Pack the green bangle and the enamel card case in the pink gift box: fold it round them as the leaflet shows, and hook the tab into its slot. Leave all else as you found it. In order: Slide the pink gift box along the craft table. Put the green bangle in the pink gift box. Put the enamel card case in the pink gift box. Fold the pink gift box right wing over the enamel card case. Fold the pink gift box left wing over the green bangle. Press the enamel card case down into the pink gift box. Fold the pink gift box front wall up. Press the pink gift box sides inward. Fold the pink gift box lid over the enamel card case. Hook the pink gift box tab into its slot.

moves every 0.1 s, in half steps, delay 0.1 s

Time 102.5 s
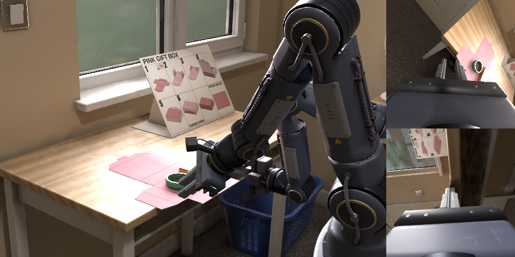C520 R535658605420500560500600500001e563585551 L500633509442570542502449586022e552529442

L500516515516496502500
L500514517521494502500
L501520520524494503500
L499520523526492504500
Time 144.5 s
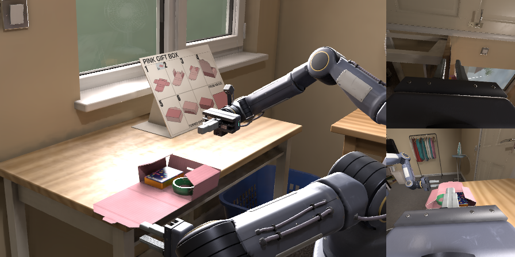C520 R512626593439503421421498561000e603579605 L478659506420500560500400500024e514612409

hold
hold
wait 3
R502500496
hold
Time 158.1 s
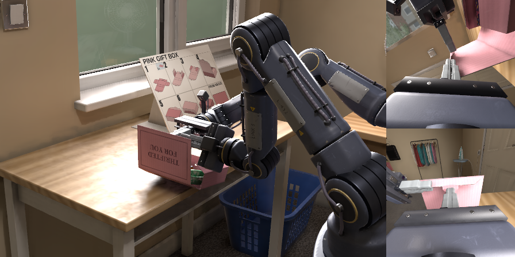C520 R491623564440499420420499560000e590579596 L500618555420501561470586459001e537545493

R493504484
R493500484e487502490
R493496484
R493496486
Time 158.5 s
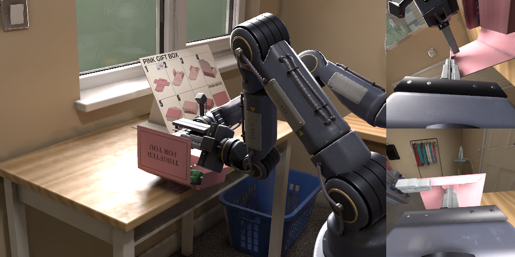C520 R489624562440500420420499560000e588579595 L499618555420501560470586459001e537545493

R494498489 L503500499
R497498492
hold
hold
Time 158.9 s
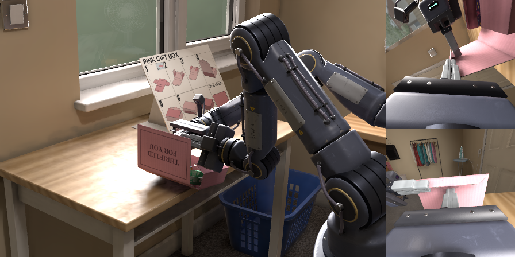C520 R488624560440500420420499560000e587579593 L500618555420500561469586459001e537545493

hold
hold
R501494498
R501492498
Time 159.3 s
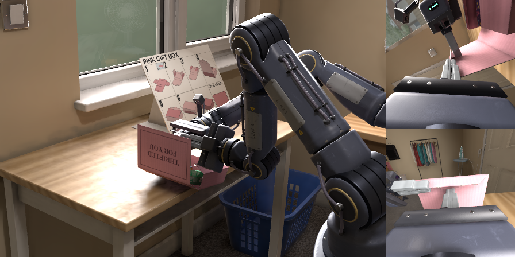C520 R488624560440500420420499560000e587579593 L500618555420500561469586459001e537545493

R501490498
R502490501
hold
hold
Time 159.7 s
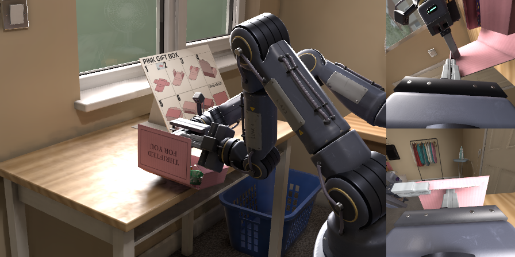C520 R488623560440500420420499560000e587579593 L500618555421500561469586459001e537545493

hold
hold
hold
hold
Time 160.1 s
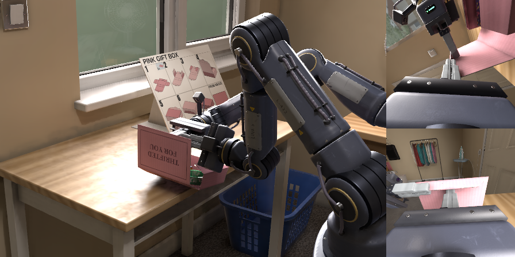C520 R488623560440500420420499560000e587579593 L500618555421500561469586459001e537545493

hold
R503504499
R504510502
R511512511
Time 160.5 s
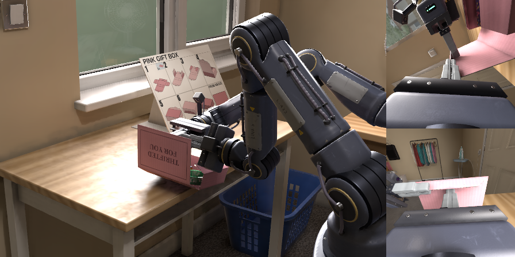C520 R488623560440500420420499560000e587579593 L500618555421501561469586459001e537545493

R517512522
R524512536506500496500
R528512548512500492500
R535514564516500487500
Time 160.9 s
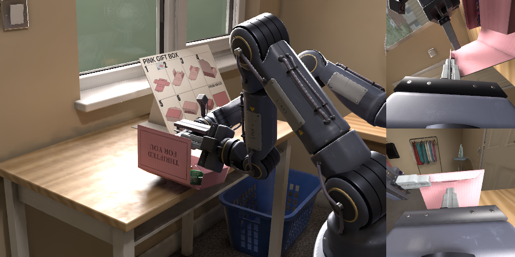C520 R491626566440503420420499560000e589580595 L500618555420501561469586459001e537545493

R542520578519500484500
R546522583523500481500
R547522586525500482500
R545522585525498482500e507494503
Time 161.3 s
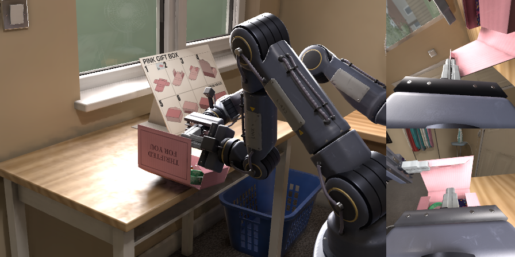C520 R500630582441520422420500560000e593576598 L500618555421501561469586459001e537545493

R541522584524498484500
R535518568519500484500
R529518555516500487500
R519526538515500491500
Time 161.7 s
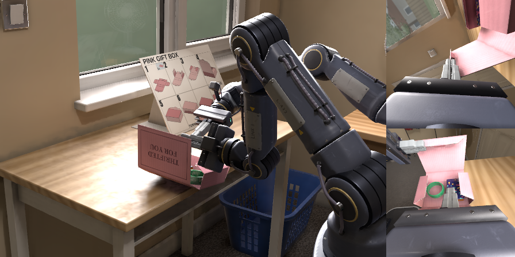C520 R508635598445539426420500560000e595575599 L500618555421501561469586459001e537545493

R509540525512500492500
R504552521513500490500
R504558523515500489500
R504556523515500489500
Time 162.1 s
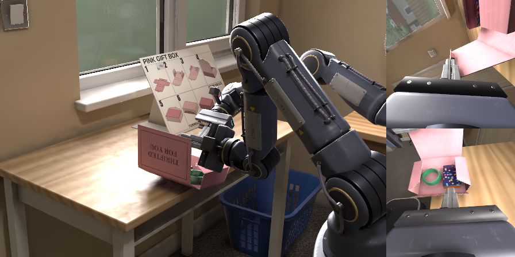C520 R509644604448549430420500560000e594579599 L500618555421501561469586459001e537545493

R503548519513500490500
R503528510
hold
hold
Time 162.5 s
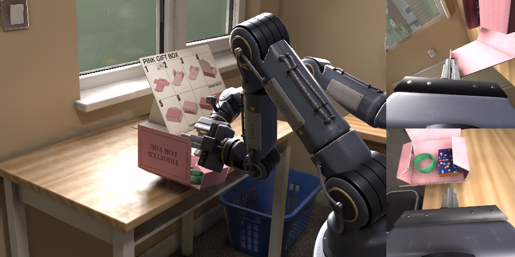C520 R510652608451556434420500560000e592584599 L500618555421501561469586459001e537545493

R501496498502500501500
hold
R501498498
R497502492
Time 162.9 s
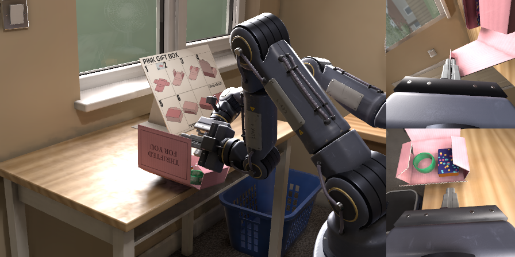C520 R510652608451557434420499560000e592584599 L500618555421501561469586459001e537545493

R492504484
R488504478
R487504479
R491502485 L504498502
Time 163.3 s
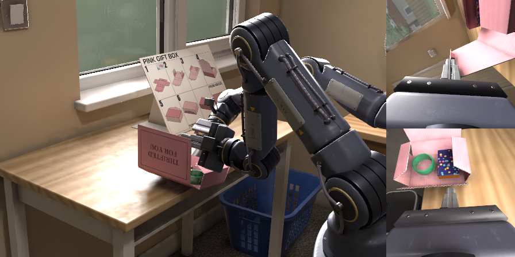C520 R508653605451557434420499559000e591584598 L500618555421501561469586459001e537545493

R495500491 L507498505
R498498495 L509500510
R498498495 L511502511497500501500
R497498492 L512502513e498508510
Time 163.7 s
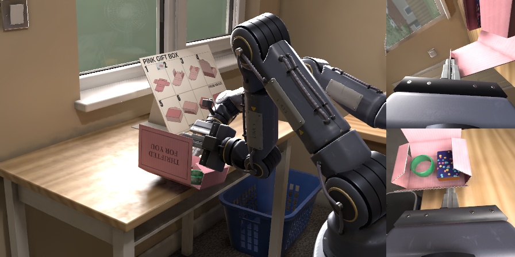C520 R506653604451557434420499560000e590584598 L501618557420501561469586459001e537545494

R497498492 L514502514
R497500492 L512504513
R499500493 L514506514497502501500
R497498492 L516508515
